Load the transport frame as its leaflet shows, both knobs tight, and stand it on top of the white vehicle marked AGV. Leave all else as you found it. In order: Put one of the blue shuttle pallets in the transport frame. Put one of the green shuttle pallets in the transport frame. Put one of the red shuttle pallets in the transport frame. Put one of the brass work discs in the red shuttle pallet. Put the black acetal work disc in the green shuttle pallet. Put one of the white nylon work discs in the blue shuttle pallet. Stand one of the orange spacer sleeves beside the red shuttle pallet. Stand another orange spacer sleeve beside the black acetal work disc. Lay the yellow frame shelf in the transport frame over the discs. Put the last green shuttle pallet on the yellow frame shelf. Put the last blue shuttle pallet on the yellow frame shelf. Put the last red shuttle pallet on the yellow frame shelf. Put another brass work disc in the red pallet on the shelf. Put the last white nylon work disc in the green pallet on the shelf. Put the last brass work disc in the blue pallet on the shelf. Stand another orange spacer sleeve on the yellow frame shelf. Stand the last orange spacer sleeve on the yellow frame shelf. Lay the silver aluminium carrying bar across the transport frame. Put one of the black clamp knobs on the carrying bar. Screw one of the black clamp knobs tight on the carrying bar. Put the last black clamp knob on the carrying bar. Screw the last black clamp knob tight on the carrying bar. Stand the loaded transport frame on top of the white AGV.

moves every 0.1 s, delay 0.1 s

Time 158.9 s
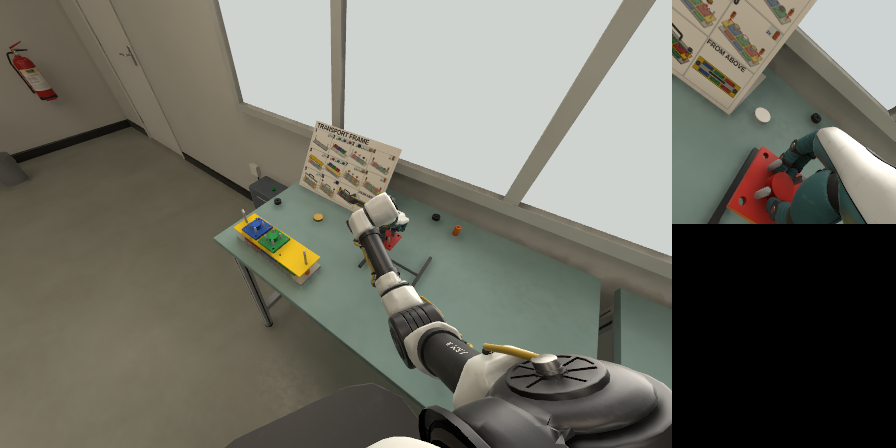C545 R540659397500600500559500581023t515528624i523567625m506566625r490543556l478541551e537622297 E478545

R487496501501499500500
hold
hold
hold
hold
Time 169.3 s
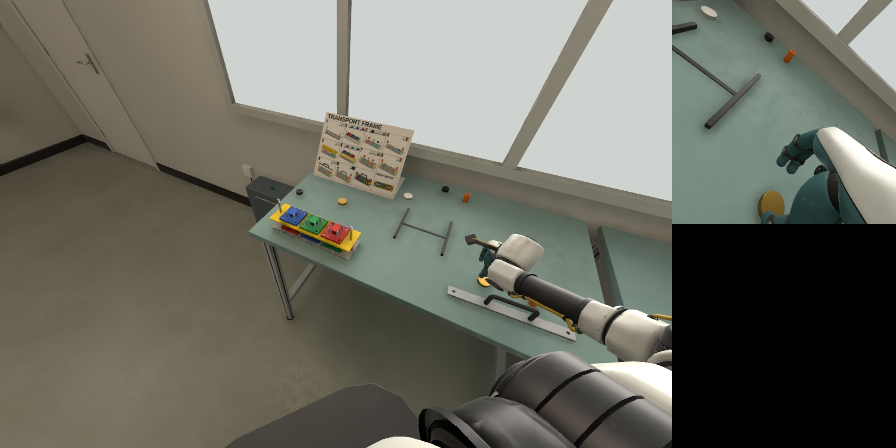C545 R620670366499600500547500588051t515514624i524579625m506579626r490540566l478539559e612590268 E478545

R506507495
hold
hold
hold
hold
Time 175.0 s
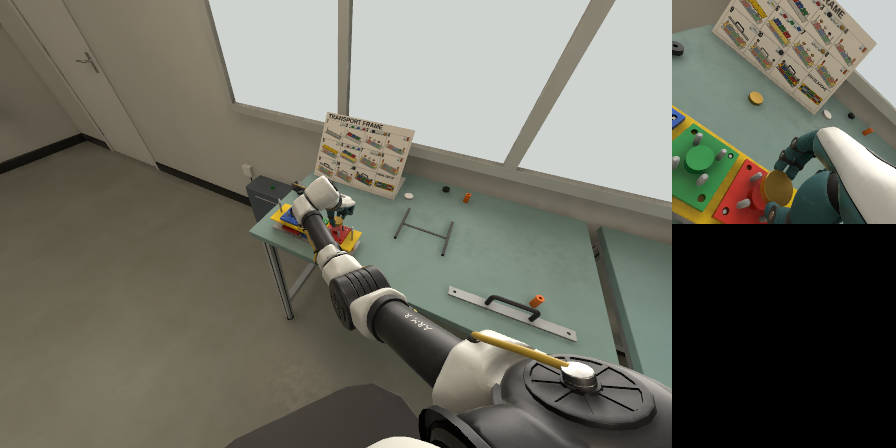C545 R501654406501600500548500588033t515523624i524571625m506570625r490543556l478542551e511606307 E478545

hold
hold
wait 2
R500498498
R501498498
hold
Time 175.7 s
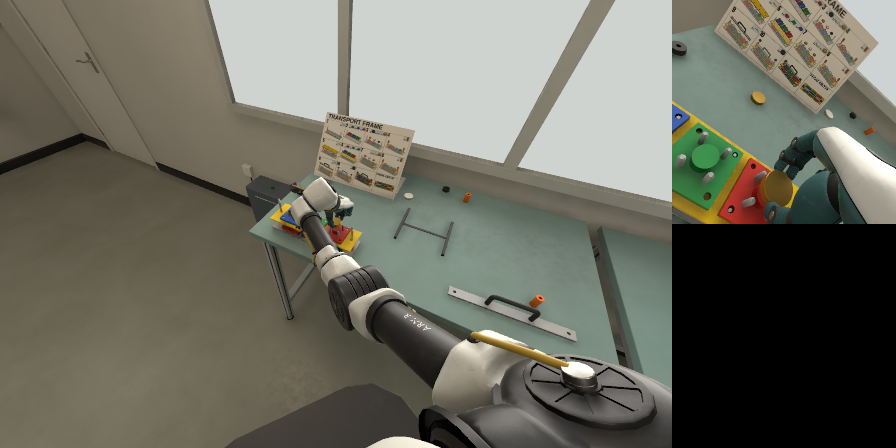C545 R500654406501600500548500588033t515523624i524571625m506570625r490543556l478542551e511606307 E478545

hold
Rt501520495i498490498
hold
R499501498500500501500
R500506497501500502500
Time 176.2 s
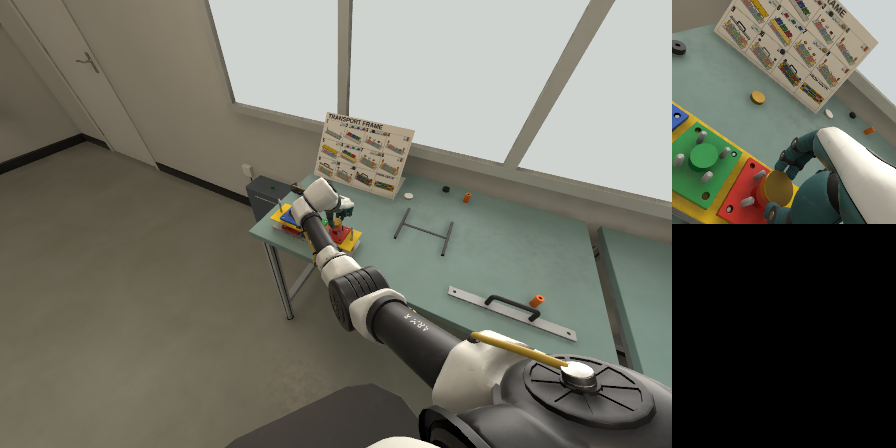C545 R501655406500600500548500588033t515523624i523571625m505570625r490543556l478542551e512606307 E478545

R501510496
R500510497501500501500
R499505499
R499502499
hold
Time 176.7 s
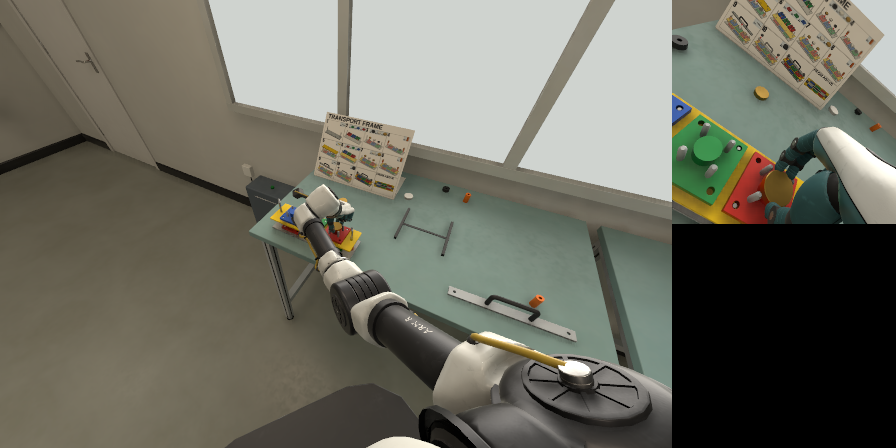C545 R501660406498600501548500588033t515523624i523571625m505570625r490543556l478542551e512608306 E478545

hold
Rt501515496i499492498m501493497
Rt500505499i500497499m500497499
Rt500499500i500501500m500501500
Rt500497500i500503500m499503500
Rt500496500i500505500m500505500
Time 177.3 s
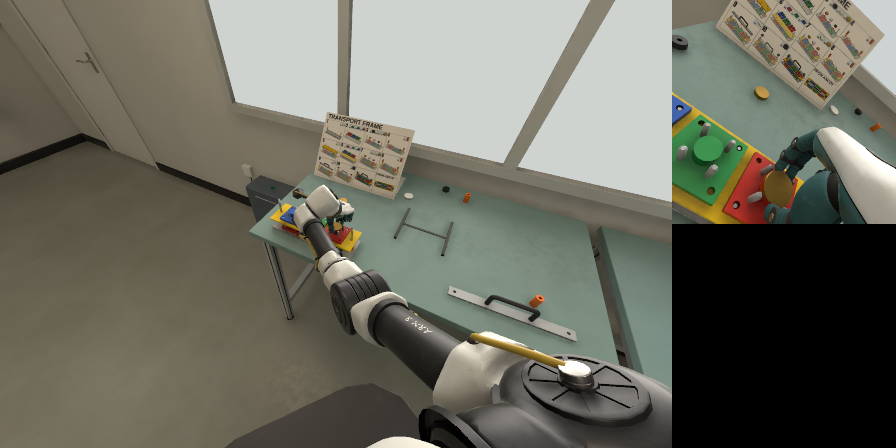C545 R501660406498600501548500588037t515521624i523572625m506572625r490543556l478542551e512608306 E478545

Rt500492500i500508500m500509500r500498504l500499504
Rt500494500i500506500m501506500l500499503
Ri500503500r500498507l501498506
Rr500500504l500499503
R500492498r500500504l500500503
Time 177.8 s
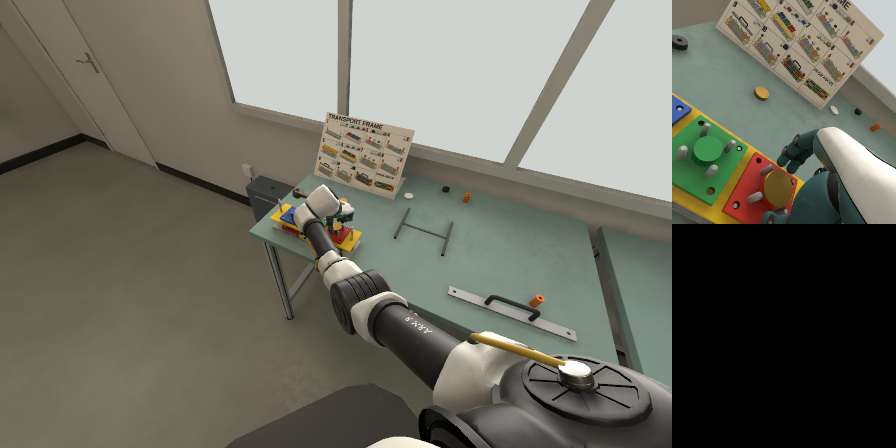C545 R501659406498600501548500588051t515514624i523579625m506579625r490541562l479540556e512608306 E478545

R501484498r500500502l500500502
R508474497t500501500r500500502
R518469496500501500500r500500502
R532468494500503500500l501500501
R543473493500504499500r500499501
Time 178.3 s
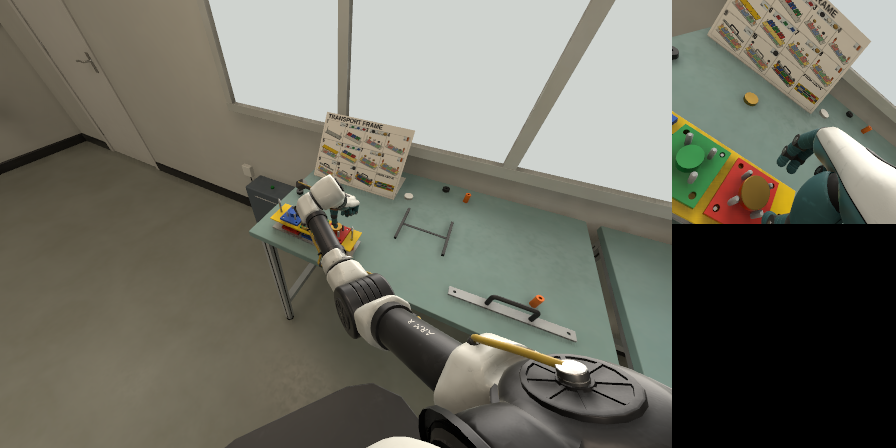C545 R508648405498600501549500587050t515514624i523579625m506579625r490541565l478539559e516611305 E478545

R551487491500504499500
R550500491500504500500
R543509492499504500500
R531510494
R516506496500501499500
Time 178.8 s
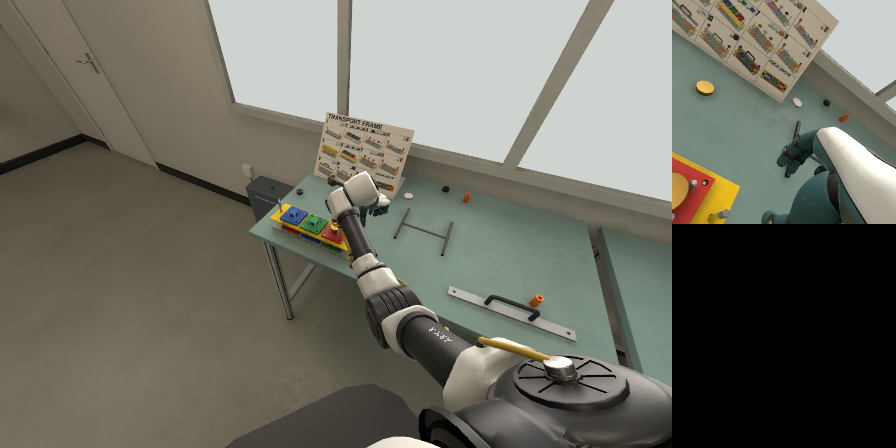C545 R530648401498600501555500584050t515514624i523579625m506579625r490540566l479540559e530617302 E478545

R505501498
hold
hold
B502498503
B509491511
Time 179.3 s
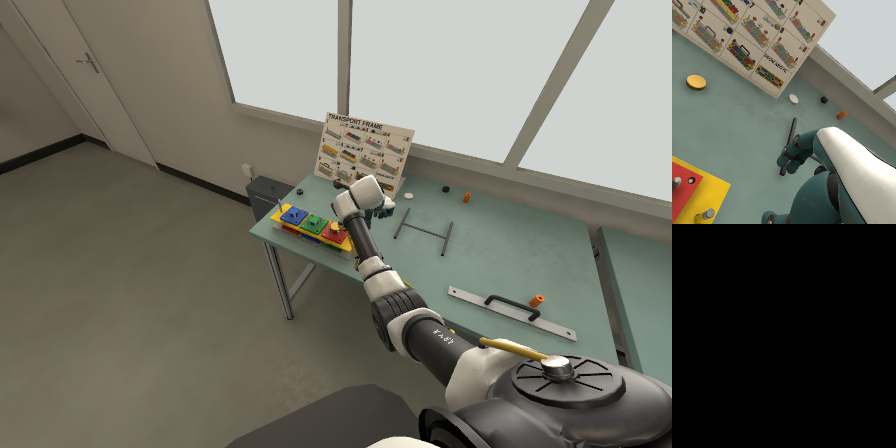C545 R532649401499600501555499583050t515514624i523579625m506579625r490540566l479540559e532618302 E478545

B518481522
B527471533
B535463543
B542457550
B546454555
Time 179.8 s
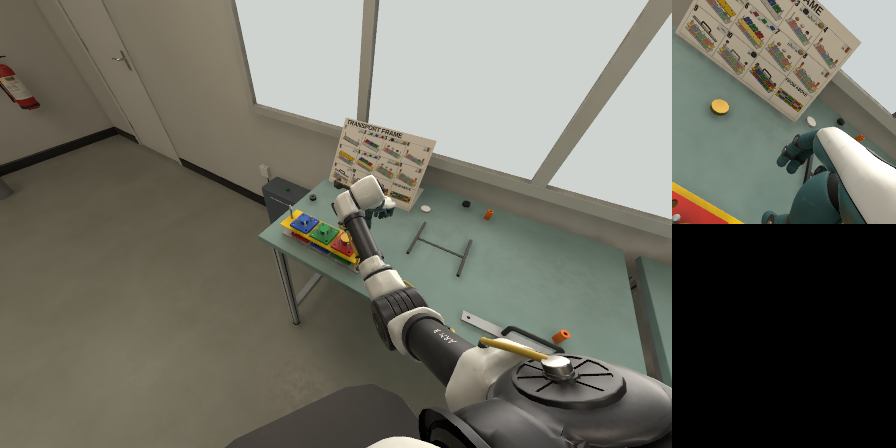C545 R532649402499600501555499583050t515514624i523579625m506579625r490540566l479540559e531617304 E478545

B546454555
B543457552
B539460548
B532467540
B523476529
